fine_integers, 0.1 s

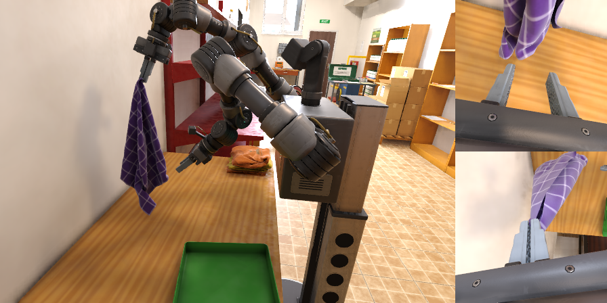R 614 23 1303, 32 22 -92, -94 -5 -34, 2. L 485 31 994, 74 0 -67, 0 -100 0, 44. Base. Camera 224 930 1414, 10 -93 -36, -99 -12 4
61439,2259,130295,-20242,18592,-1281,214,48482,3053,99366,-28704,-12,-12756,4400,0,0,0

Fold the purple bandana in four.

61408,2221,130305,-20231,18591,-1282,0,48481,3044,99372,-28703,-13,-12757,4400,2,0,-5
